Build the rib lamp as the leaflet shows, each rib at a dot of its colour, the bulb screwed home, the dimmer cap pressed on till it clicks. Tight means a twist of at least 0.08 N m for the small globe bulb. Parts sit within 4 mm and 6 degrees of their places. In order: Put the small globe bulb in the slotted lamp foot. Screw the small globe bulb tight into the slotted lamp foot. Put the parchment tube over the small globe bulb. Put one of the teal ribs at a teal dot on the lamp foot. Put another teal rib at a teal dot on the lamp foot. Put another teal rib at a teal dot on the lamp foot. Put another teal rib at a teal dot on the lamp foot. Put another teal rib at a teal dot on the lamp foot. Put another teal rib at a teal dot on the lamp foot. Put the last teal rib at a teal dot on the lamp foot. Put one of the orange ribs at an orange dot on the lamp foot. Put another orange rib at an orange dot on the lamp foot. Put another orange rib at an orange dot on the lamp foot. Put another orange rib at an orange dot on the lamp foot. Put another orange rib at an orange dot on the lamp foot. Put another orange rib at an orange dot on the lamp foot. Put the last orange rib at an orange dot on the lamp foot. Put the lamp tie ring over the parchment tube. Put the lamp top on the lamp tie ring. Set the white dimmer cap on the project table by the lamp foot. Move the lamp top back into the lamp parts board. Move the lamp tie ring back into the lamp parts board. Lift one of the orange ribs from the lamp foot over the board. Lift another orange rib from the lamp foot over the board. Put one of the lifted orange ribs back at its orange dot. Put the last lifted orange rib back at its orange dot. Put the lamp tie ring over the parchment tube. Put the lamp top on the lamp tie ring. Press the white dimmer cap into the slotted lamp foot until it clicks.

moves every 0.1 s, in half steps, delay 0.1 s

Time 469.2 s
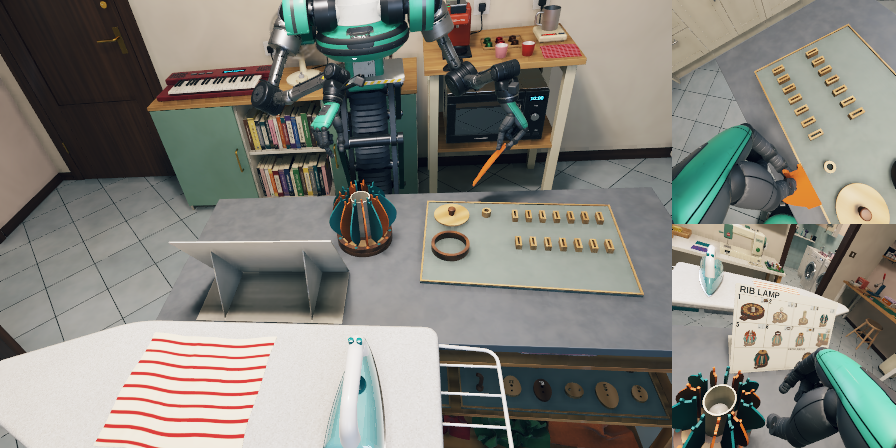C539 R481676544514596475426493433011t515529625i515565626m506544575r490540566l479539560e427662620 L604693553448584483415451517000t515459624i517446625m506455563r490457556l478458551e591674643

R524574498506538503500t500502499i500497499l500501500 L501506467503486517500
R513570498504520501500t500504499i500495499 L501504470502488516500
R504566501501508501500t502516495i503484495m500500498r500500498l500500499 L498502482500492511500
R500558503t500498501i500501501m500500501r500500501l500499500e500510511
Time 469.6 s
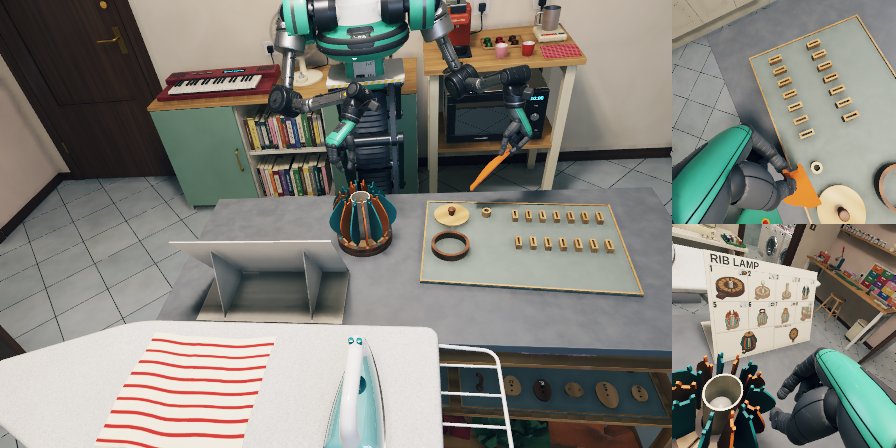C539 R484689544509597475415494448002t515534624i516559625m506544574r490541566l479539560e435665620 L604694548441578480419442510000t515459624i517446625m506455563r490457556l478458551e589673637

R499536501t500503499i500498499m500500501r500499500
Rt499494502i498508502r500500501l500500501
hold
hold
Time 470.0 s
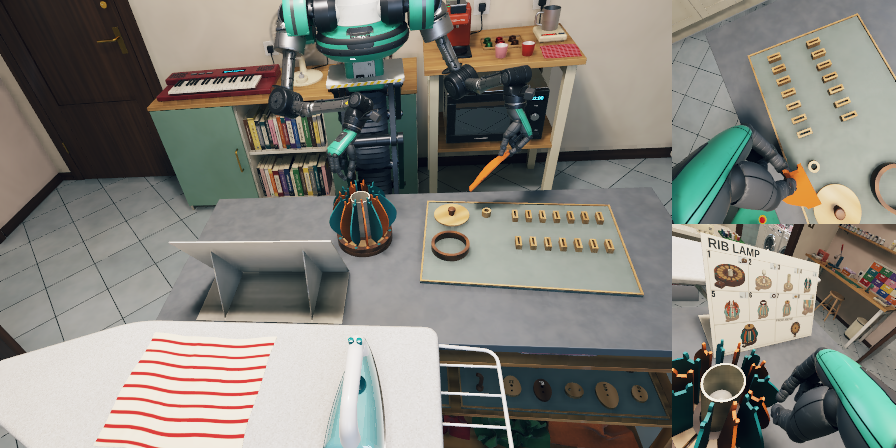C539 R484695544508597475415494448000t515536623i516557624m506544574r490540566l479539560e436666622 L604694548440578479420441510000t515459624i517446625m506455563r490457556l478458551e589673636

hold
hold
L501500501
L504500501
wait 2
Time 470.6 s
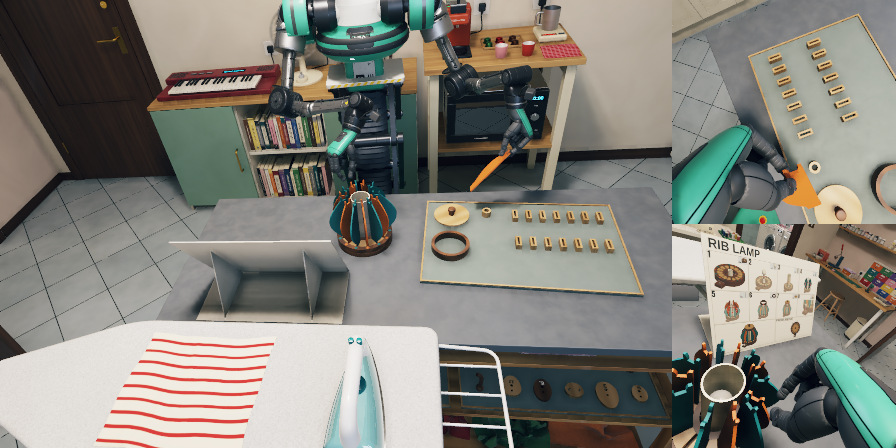C539 R484695544508597475415494448003t515534624i516560625m506544574r490540566l479539560e436666622 L604694548440578479420441510000t515459624i517446625m506455563r490457556l478458551e589673636

hold
R499510499500502497500
R496522496501502496500
R496528493501502496500
R496524493501502496500
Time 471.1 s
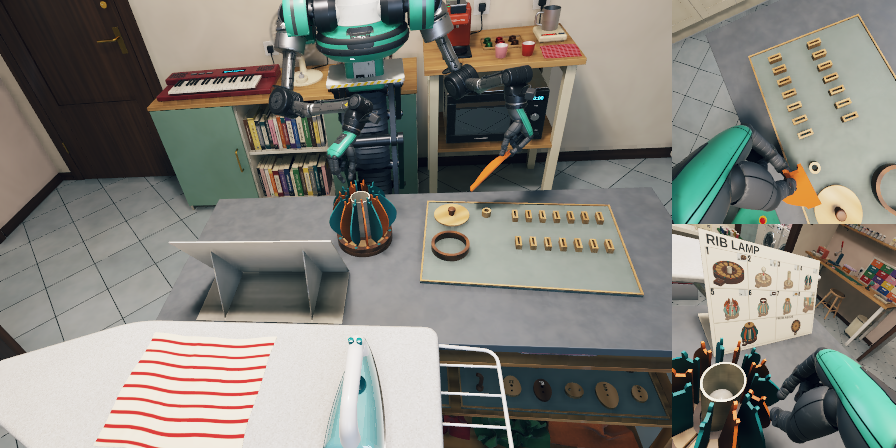C539 R484697543509597476414496449003t515534624i516560625m506544574r490540566l479539560e436667622 L604694548440578479420441510000t515459624i517446625m506455563r490457556l478458551e589673636

R497516497
hold
hold
hold
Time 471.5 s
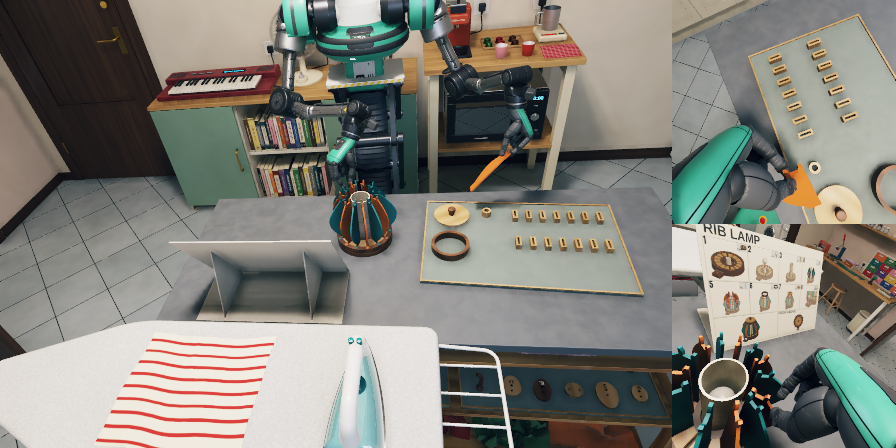C539 R483701543511596476413497450003t515534624i516560625m506544574r490540566l479539560e436667623 L604694548440578479420441510000t515459624i517446625m506455563r490457556l478458551e589673636

hold
R503504494
R507508490500498500500t500502500i500499500
R507508490t500503499l500500499
R503506491t501507498i501494498m500500497r500500498l500500498
